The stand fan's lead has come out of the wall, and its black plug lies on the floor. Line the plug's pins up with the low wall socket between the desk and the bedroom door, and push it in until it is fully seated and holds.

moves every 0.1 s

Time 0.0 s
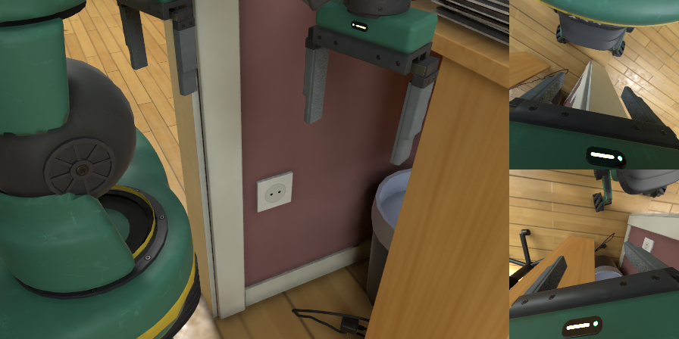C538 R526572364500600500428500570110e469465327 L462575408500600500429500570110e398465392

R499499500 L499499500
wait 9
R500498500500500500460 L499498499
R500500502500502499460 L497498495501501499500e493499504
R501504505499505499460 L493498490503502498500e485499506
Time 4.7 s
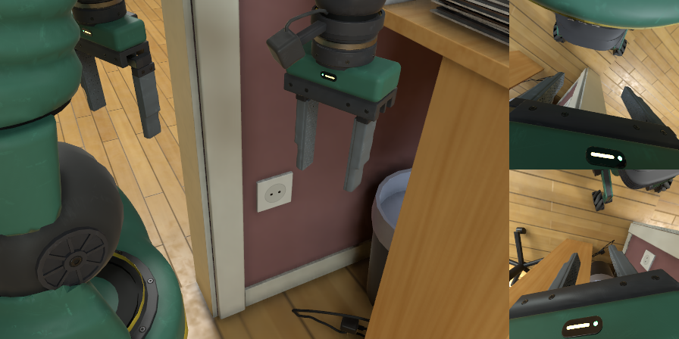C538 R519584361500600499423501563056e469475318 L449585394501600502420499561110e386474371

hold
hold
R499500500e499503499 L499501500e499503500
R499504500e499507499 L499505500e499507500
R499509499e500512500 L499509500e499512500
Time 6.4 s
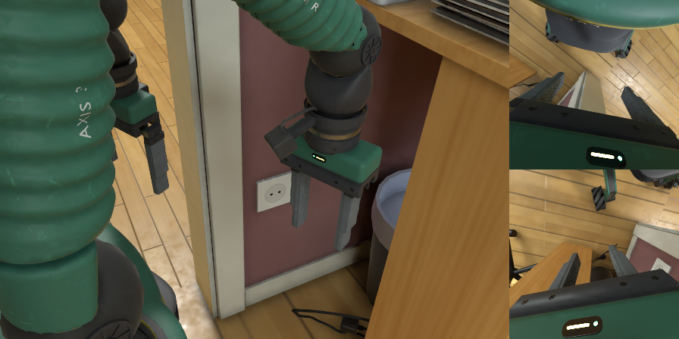C538 R519609361500600499423501563056e469499318 L449610394500600502420499560110e387499371

hold
hold
hold
hold
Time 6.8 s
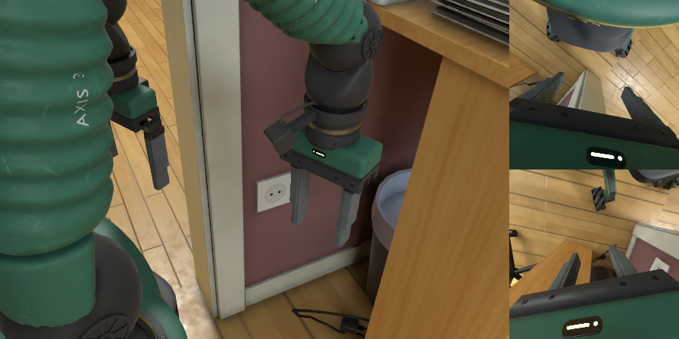C538 R519608361500600499423501563056e469498318 L449608394501600502420499560110e387497371

L499500501
L498503506500499500500
L495508514500496500500
L491514522500494500500
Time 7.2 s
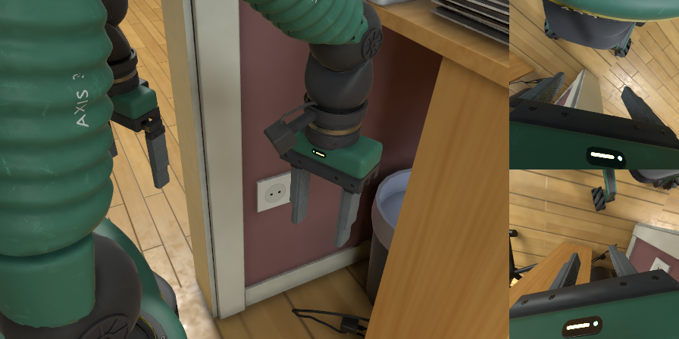C538 R519608361500600499423501563056e469498318 L448611398500600502418499557110e389497372

L488518528500493500500
L485520531500492500500e513503513
L482520531499492500500e511503517
L481519528499492500500e509503518
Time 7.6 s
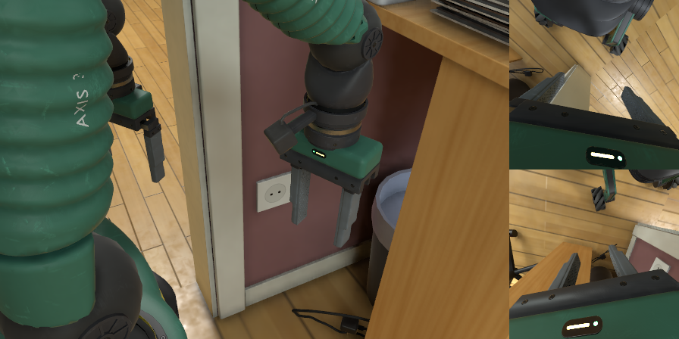C538 R519608361500600499423501563056e469498318 L442620411500600500412499548110e394498377

L483516522499493500500
L487511515500495500500
L493505507
L497501502
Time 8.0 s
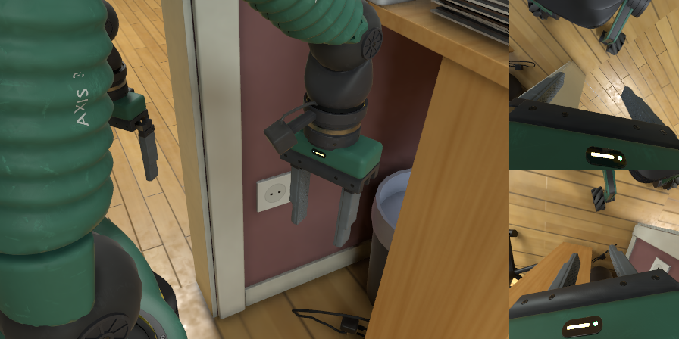C538 R519608361500600499423501563056e469498318 L437625416500600500409500543110e397499382

hold
hold
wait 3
L499497500
hold
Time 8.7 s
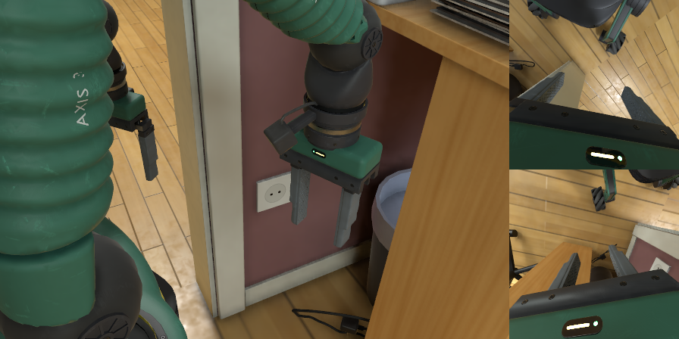C538 R519608361500600499423501563056e469498318 L437624417500600500410500543110e396499381

hold
L500499499
hold
hold
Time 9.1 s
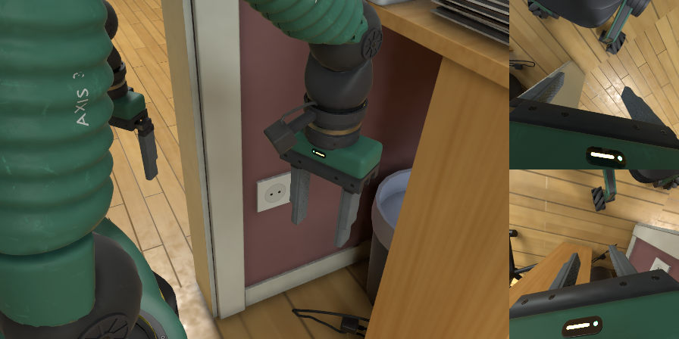C538 R519608361500600499423501563056e469498318 L437624416500600500409500543110e396499381

R500501499 L499501500
R500506499e500508500 L499506500e499508501
R500512500e499515499 L500513500e498515501
R499518500e499520499 L500518500e498520500
